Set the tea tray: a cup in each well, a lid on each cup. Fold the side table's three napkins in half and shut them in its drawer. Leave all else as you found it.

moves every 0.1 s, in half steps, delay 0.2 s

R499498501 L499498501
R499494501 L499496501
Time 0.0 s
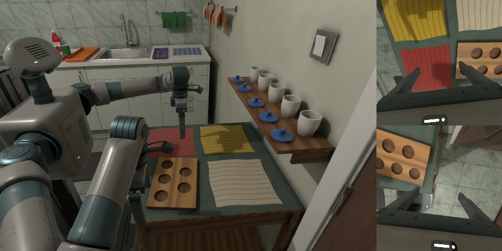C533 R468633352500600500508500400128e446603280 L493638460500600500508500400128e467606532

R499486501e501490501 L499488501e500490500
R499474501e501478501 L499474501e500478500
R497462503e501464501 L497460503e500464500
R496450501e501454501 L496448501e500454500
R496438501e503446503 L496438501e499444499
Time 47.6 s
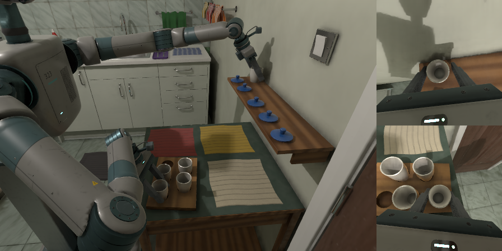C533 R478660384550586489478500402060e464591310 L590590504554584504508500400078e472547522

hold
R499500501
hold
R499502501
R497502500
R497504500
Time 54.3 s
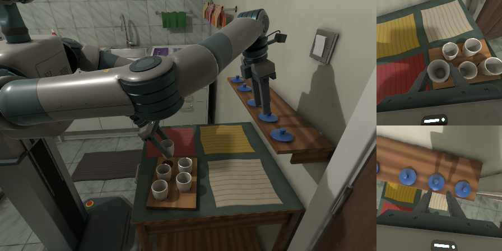C533 R566582409529595505516500401046e485535350 L481650428555583495491500400060e466595512

L497512497500502500500
hold
hold
hold
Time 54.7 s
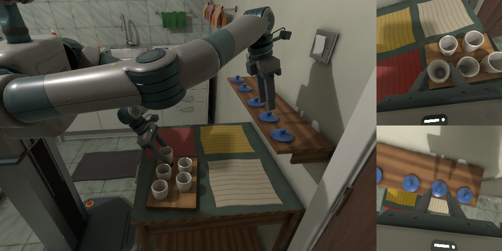C533 R570581412530595505516500401046e486535354 L480655427555584495490500400060e465598512

hold
hold
L499498501
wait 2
R500508500500500500496 L501502501
R506520500 L501508501
R513534502500500500496 L501514501
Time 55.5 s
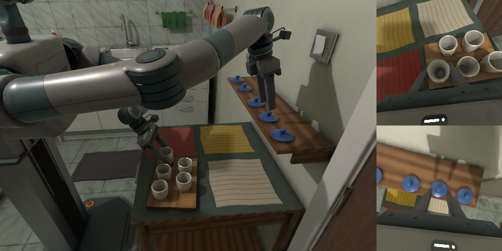C533 R570581412531595505516500401046e486535354 L480655427555584494490500401060e464598512

R516540502500500500496 L500518500
R516538502500500500496 L500518500
R511532500500500500496 L500514500
R506520500 L500508500
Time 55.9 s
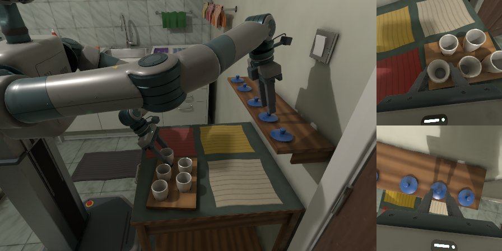C533 R572587412530595505516500401037e486538356 L481658427555584495490500401060e463599513

hold
R499500501
hold
hold
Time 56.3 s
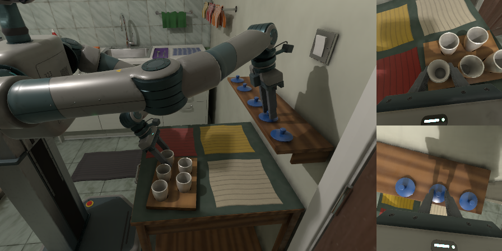C533 R574591412530595505516500401034e487540357 L481659427555584494490500401060e463600513

L497500500
L497504500
L499506499
L499506499
L497504500
hold
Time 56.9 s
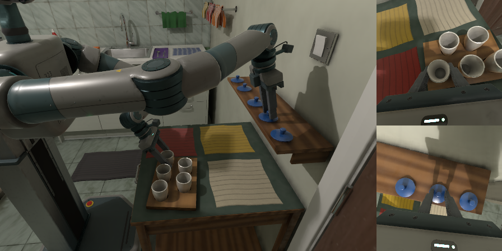C533 R574591412530595505516500401034e487540357 L481660427555584495490500401060e463601513

L497498500
hold
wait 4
R497498500500500500496 L499498501500500500514
L499498501500500500510
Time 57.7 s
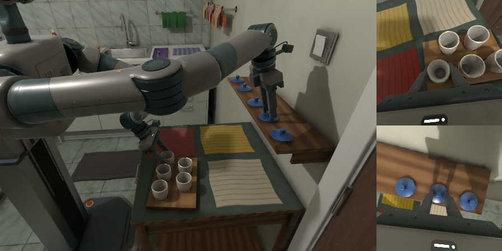C533 R574591412530595505516500401034e487540357 L481661427555584495490500401060e463601513

R497498500500500500496
R497498500500500500496
R497498500500500500496
R496498501500500500496 L497498500500500500506
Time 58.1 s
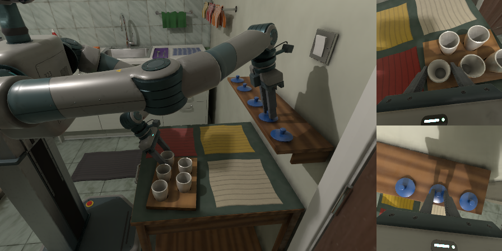C533 R574591412530595505516500401026e487540357 L481661427555584495490500401074e463601513

R496498501500500500496
R494498500500500500496
R496498498500500500496
R496498498500500500496
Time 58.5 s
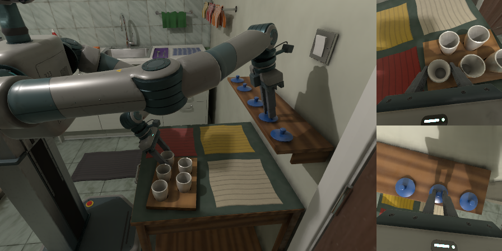C533 R574591413530595505516500401018e487540358 L481660427554584495490500401070e463601513

hold
R497498500500500500496
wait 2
R497488500 L497486500
R494476500 L494472500
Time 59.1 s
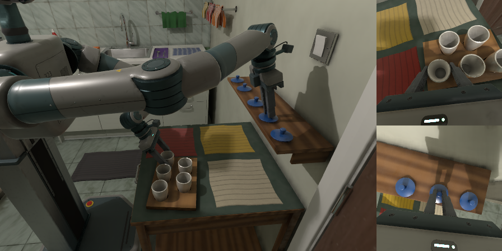C533 R574591412530595505516500401017e487540358 L481660427554584495490500401070e463601513

R490458496 L489450500
R480450491 L484436501
R460458472 L483424500e519466491
R439474456 L484420504500498500503e520460489
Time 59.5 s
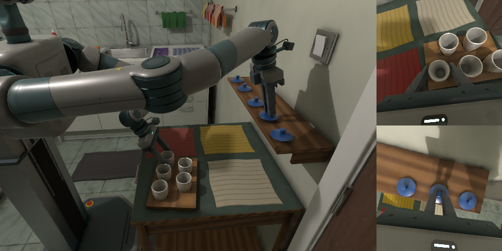C533 R573587412530595505516500401017e486537357 L480656427554584494490500401070e464599513

R426488437 L497416514501498501500e525438506
R420496430 L515416530501498504496e526408527
R418500429 L537418548501498507500e519396557
R415506432 L555422561501496510496e505402575
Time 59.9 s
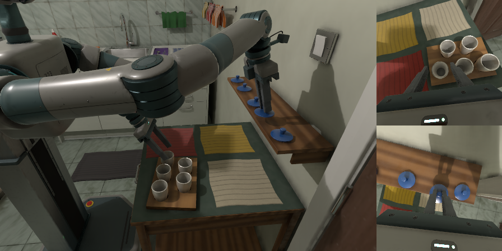C533 R564583405531595505516500401017e483536340 L479642428554584495490500400072e468589513

R412516440 L568424568500496511500e491414583
R409528448500500500500 L573426568500496511496
R409542463 L573424568500496511500
R410556478 L573424568501496510496
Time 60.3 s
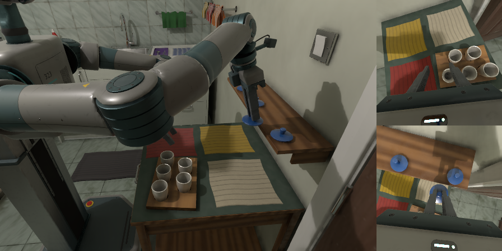C533 R551584394531595505516500401017e478538323 L488630438550587496492500400061e468574526

R414564494 L572420570501496510500
R415568504 L572420570501496510496
R416570508 L571422571500496511500
R414570505 L570424574500496511497
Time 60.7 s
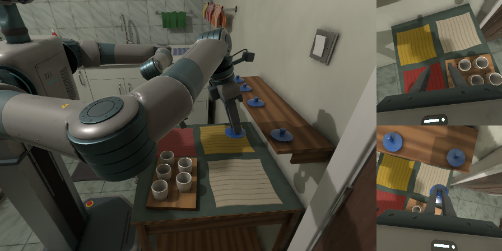C533 R536594390532595505516500401017e474544313 L501617449544590498494500400053e465563536

R414570505 L570424574500496508500
R414568502 L571424571500496508500
R415570504 L573426565500496508500e491452514
R418570504 L578428561501496510496
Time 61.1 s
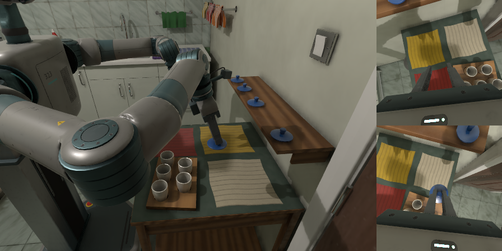C533 R522606391531595505516500401017e471550308 L513604461538592498496500400050e461555543

R422570505 L585432554
R426568507 L592436547503498506500
R435570507 L601446539501498504500
R443570507 L608454532
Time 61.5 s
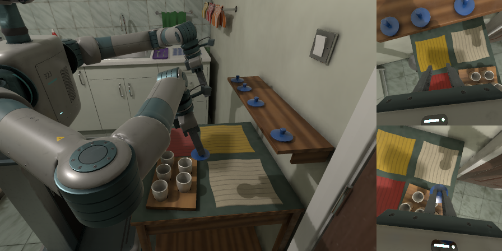C533 R509618392531595505516500401017e470557306 L527593471533595499498500400046e461547542

R457572508 L614462524
R467570509 L616468517
R476568509 L610474511e536476422
R481562509 L599478508
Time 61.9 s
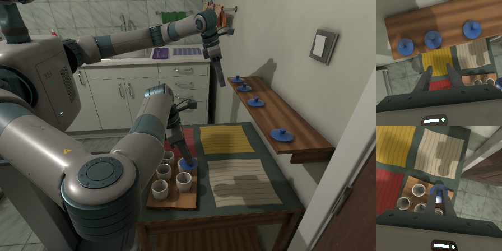C533 R501630393531595505516500401017e469565306 L545585477530595499499500400046e466543533

R484552507 L576482505
R489538505 L552488503
R491522503 L528494501
L513496502
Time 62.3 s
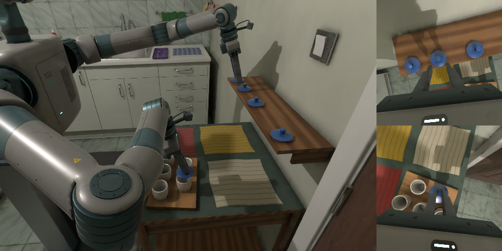C533 R498640394531595505516500401017e469571307 L561582478530595499499500400046e471540522

hold
hold
L497498500
hold
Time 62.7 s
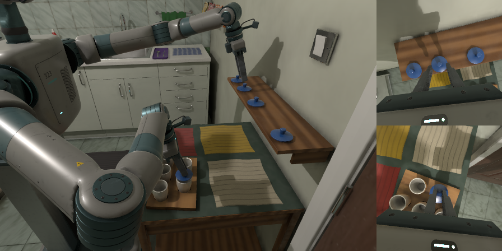C533 R497642395531595505516500401017e469572307 L564582478531595500499500400046e472539520

hold
L500508500500500500496
R497498500 L503518500
R496498498 L507530499500500500496
L510538499
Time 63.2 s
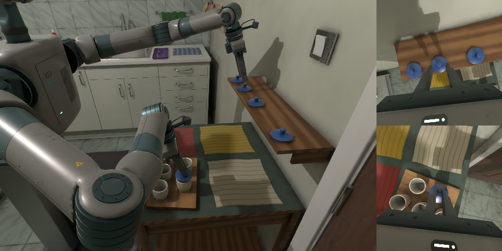C533 R497642395531595505516500401017e469572307 L564583478531595500499500400042e472540520

R494500497 L510538499500500500496
L508532500
L504520499
R497498500
